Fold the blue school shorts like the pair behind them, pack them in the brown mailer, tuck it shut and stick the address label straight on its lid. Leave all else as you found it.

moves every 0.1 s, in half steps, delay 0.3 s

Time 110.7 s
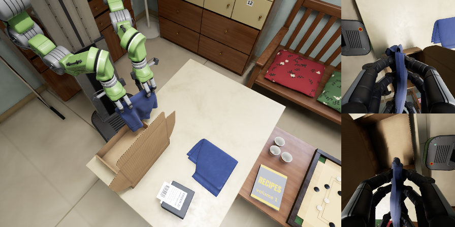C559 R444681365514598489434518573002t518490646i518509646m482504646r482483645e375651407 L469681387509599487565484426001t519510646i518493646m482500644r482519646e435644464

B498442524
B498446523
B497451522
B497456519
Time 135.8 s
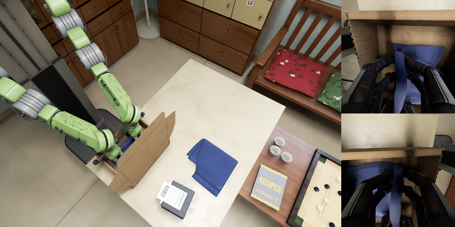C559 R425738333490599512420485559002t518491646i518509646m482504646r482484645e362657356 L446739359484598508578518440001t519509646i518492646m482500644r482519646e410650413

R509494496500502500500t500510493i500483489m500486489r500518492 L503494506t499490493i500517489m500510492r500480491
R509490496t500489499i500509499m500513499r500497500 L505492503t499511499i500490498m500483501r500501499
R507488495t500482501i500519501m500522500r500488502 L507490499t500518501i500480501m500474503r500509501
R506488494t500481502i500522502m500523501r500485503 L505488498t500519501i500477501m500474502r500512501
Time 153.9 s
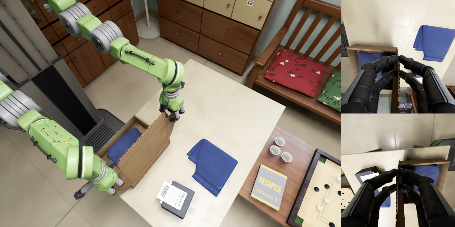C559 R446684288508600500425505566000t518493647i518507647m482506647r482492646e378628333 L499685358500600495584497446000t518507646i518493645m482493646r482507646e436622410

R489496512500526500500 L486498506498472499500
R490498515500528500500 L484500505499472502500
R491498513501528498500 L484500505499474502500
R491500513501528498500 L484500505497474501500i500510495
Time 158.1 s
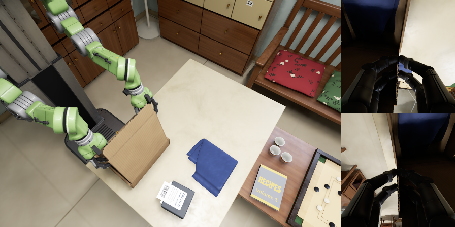C559 R435688310525595480567498574000t518493647i518506647m482507647r482493646e357659355 L474689362523595481553504585000t518507646i518493646m482492647r482506646e405642427

Rt500499500i500501500r500499500
Rt500499500i500502500m500501500r500498500
Rt500498500i500503500m500502500r500498500
Rt500495499i500506500m500506499r500494500
Rt500490498i500510500m500510499r500489500
Rt500485498i500514500m500514500r500485500
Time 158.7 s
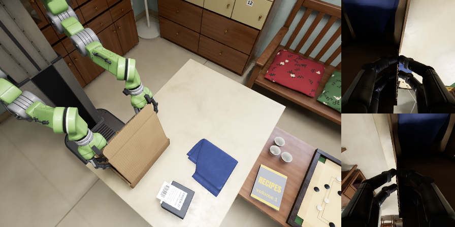C559 R435688310525595480567498574002t518490648i518508647m482509647r482491646e357659355 L474689362523595481553504585000t518507646i518493646m482492647r482506646e405642427

Rt500481497i500517500m500517500r500483500
Rt500479497i500518500m500518500r500482500
Rt500482497i500515500m500514500r500486500
Rt500490499r500492500
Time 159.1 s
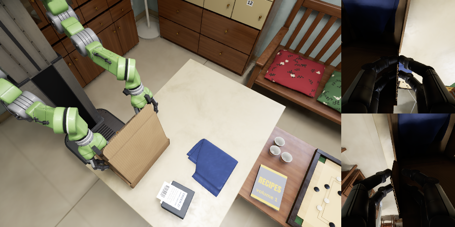C559 R435688310525595480567498574025t518477647i518518647m482518647r482481647e357659355 L474689362523595481553504585000t518507646i518493646m482492647r482506646e405642427

Rt500503502m500504500
Rt500508503
hold
hold
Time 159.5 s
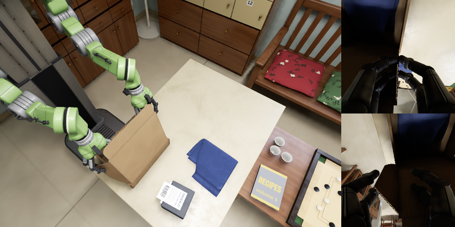C559 R435688310525595480567498574066t518454644i518536647m482536647r482463647e357659355 L474689362523595481553504585000t518507646i518493646m482492647r482506646e405642427

hold
hold
hold
Lt500489494i500510496r500488494
hold
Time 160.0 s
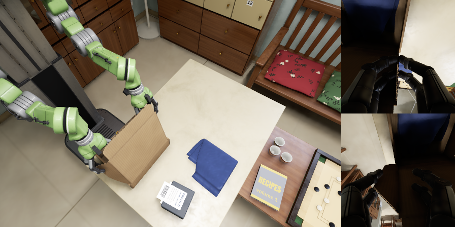C559 R435688310525595480567498574060t518462647i518538647m482537647r482462647e357659355 L474689362523595480553504585000t518506646i518493646m482492647r482506646e405642427

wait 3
R500500500
hold
hold
R499498502
hold
hold
R495500504
R489502508500498500500
R485504510500496500500
R485504508499494502500
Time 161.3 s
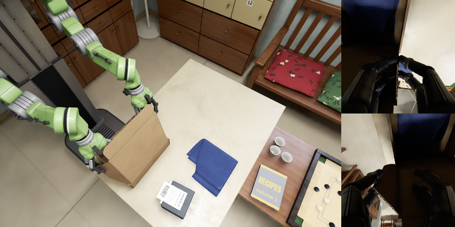C559 R436688310525595480567498574060t518462647i518538647m482537647r482462647e357659355 L474689362523595480553504585000t518506646i518493646m482492647r482506646e405642427

R486502501498486504500r500501500
R487502495495476504500
R489502492494472503500
R489500490494472503500
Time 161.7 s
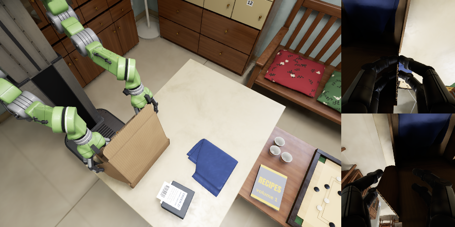C559 R433689311525595481565498576060t518462647i518538647m482537647r482462647e355660356 L474689362523595480553504585000t518506646i518493646m482492647r482506646e405642427

R490498488493472505500
R491498486494470506500
R493498487494470506500
R496496486494472503500
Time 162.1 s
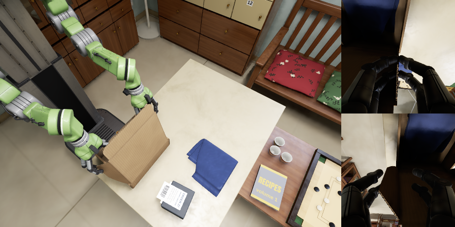C559 R431690309526595482550503586060t518462647i518538647m482537647r482462647e353660355 L474689362523595480553504585000t518506646i518493646m482492647r482506646e405642427

R498496487494472503500
R498496487494472503500
R499494488493472505500
R504494488493472505500
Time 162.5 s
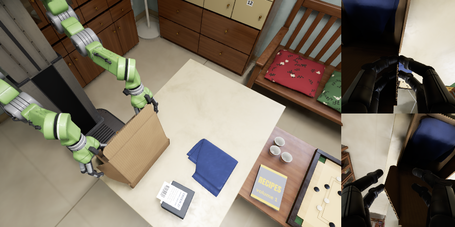C559 R430689306526595483531508595060t518462647i518538647m482537647r482462647e353659354 L474689362523595480553504585000t518506646i518493646m482492647r482506646e405642427

R508494489494472503500
R509494491495474504500
R510494494496480503500
R508494498496486503500
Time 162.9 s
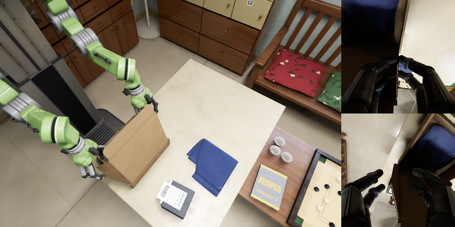C559 R431689303526595484510514599060t518462647i518538647m482537647r482462647e354658352 L474689362523595480553504585000t518506646i518493646m482492647r482506646e405642427

R503498499
hold
hold
hold
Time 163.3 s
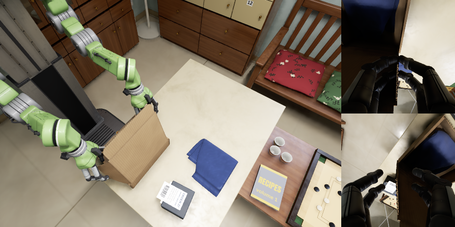C559 R433688302526595485494517598060t518462647i518538647m482537647r482462647e357656350 L474689362523595480553504585000t518506646i518493646m482492647r482506646e405642427

Rt500505500i500495500m500495500r500505500
hold
Rt500505500i500495500m500495500r500505500
Rt500505500i500495500m500495500r500505500
Rt500505500i500494500m500495500r500505500
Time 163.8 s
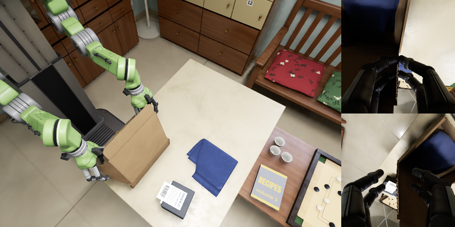C559 R433688302526595485494517598055t518465647i518536647m482535647r482465647e357656350 L474689362523595480553504585000t518506646i518493646m482492647r482506646e405642427

Rt500505500i500494500m500495500r500505500
Rt500505500i500494500m500495500r500505500
Rt500505500i500494500m500495500r500505500
Rt500505500i500494500m500495500r500505500
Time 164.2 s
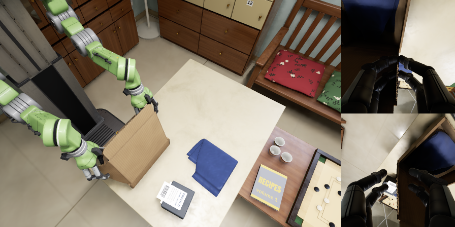C559 R433688302526595485494517598042t518471647i518529647m482529647r482470647e357656350 L474689362523595480553504585000t518506646i518493646m482492647r482506646e405642427

Rt500505500i500494500m500495500r500505500
Rt500505500i500494500m500495500r500505500
Rt500505500i500494500m500495500r500505500
Rt500505500i500494500m500495500r500505500
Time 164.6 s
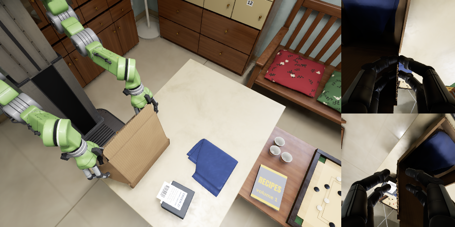C559 R433688302526595485494517598029t518477647i518522647m482523647r482476647e357656350 L474689362523595480553504585000t518506646i518493646m482492647r482506646e405642427

Rt500505500i500494500m500495500r500505500
Rt500505500i500494500m500495500r500505500
Rt500505500i500494500m500495500r500505500
Rt500505500i500494500m500494500r500506500 Lm500517492r500488495
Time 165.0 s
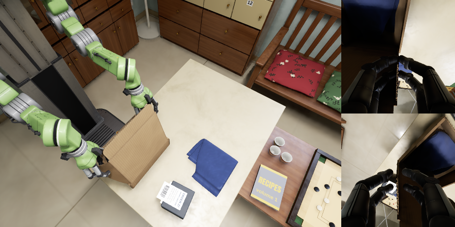C559 R433688302526595485494517598015t518484647i518515647m482518647r482482647e357656350 L474689362523595480553504585000t518506646i518493646m482492647r482506646e405642427

Rt500505500i500494499m500494500r500506500
Rt500505500i500495499m500494500r500506500
Rt501500500i500498500m500494500r500506500
Rt500503498i500496498m500497498r500503498
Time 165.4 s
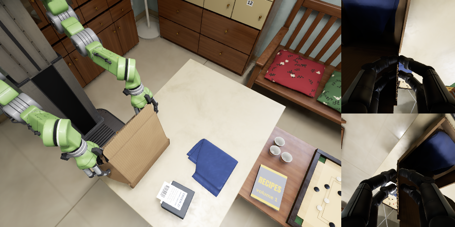C559 R433688302526595485494517598002t518490647i518508647m482511647r482488647e357656350 L474689362523595480553504585000t518506646i518493646m482492647r482506646e405642427

Rt500507497i500489495m500492496r500508496
Rt500511495i500484492m500488493r500514493
Rt500511495i500484492m500487494r500515493
Rm500487494
hold
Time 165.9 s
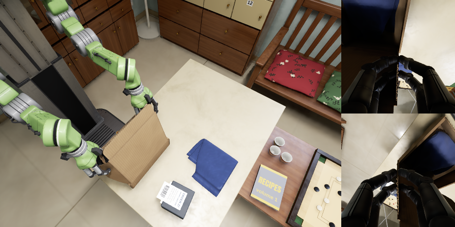C559 R433688302526595485494517598000t518491647i518507647m482507646r482491647e357656350 L474689362523595480553504585000t518506646i518493646m482492647r482506646e405642427

hold
R498498504501504498500 L499502502500498500500
R499498506502510496500
R500498509503518495500
R501498512505524496500
R501498512505526496500 L497502501501498498500
R502498513506528494500
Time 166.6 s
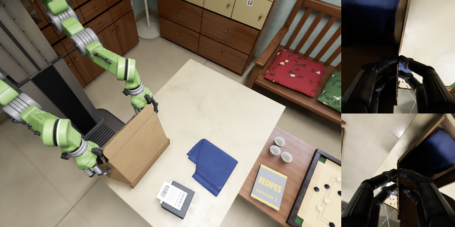C559 R433688302526595485497516599000t518492646i518506647m482507646r482492646e356656351 L474689362523595481553504585000t518506646i518493646m482492647r482506646e405642427

R501500512506528494500
R501500512505526496500
R501500512505526496500
R501498512506526494500
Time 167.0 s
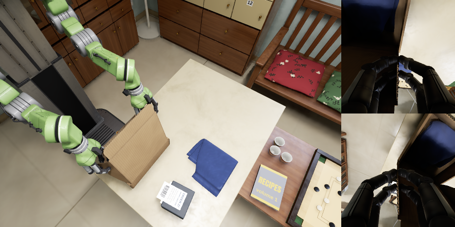C559 R433688304527595483516513598000t518492646i518506646m482507646r482492646e356657352 L475689362524595481552503585000t518506646i518493646m482492646r482506646e405642427

R501500512506526494500 L496504503
R502500513506526494500
R502500513506528494500 L495504504498500499500
R502500513506528494500 L495504504
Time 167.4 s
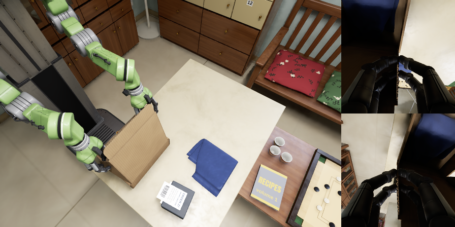C559 R434688306526595482535508593000t518492646i518506646m482507646r482493646e356658353 L474689362524595481552503585000t518506646i518493646m482492646r482506646e405642427

R501500512504526493500 L494506506497500496500
R498502512503524490500 L492508507497500494500
R491506518499522486500 L485512510493500492500
R484512521495518484500 L478518516490500488500
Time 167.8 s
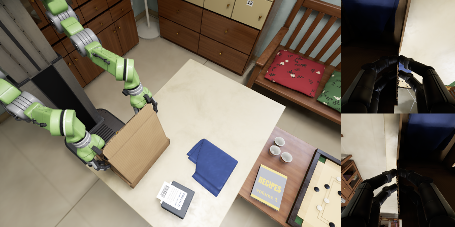C559 R434689308526594480553503585000t518492646i518506646m482507646r482493646e356659355 L474689362525595481552504585000t518506646i518492646m482492646r482506646e404643427

R479516523491510482500 L475522518490500485500
R478518520489504483500 L475526518489500483500
R476520519487500482500 L475528518488498485500
R476522519487500482500 L475530516488500485500
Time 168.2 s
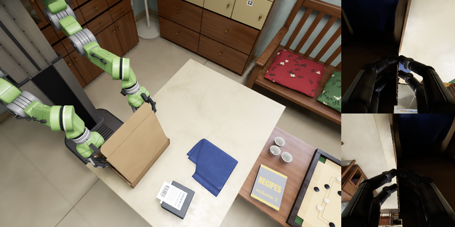C559 R433690311531592475566498575000t518492646i518506646m482507646r482493646e351663359 L472691364530592476553505585000t518506645i518492646m482492646r482506646e399646432

R477522517488500485500 L478530516488500485500
R478520516490500485500 L480530517488500485500
R485516512491500486500 L485524512491500486500
R489510508494500490500 L488518510494500490500
